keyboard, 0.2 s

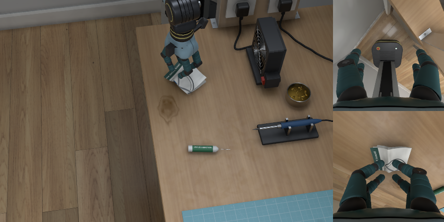R 30 1065 846, 0 100 0, 71 0 -70, 15, tips 19 -16 131, 19 15 131, -19 16 131, -19 -16 131. L 425 1020 1218, 0 100 0, -60 0 -80, 112, tips 19 66 131, 19 -66 131, -19 -66 131, -19 66 131. Camera 1121, -1 83 55, 100 1 0

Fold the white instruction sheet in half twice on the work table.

R> f4 x8 thumb 0 3 0 index 0 -2 0 middle 0 -3 0 ring 0 3 0
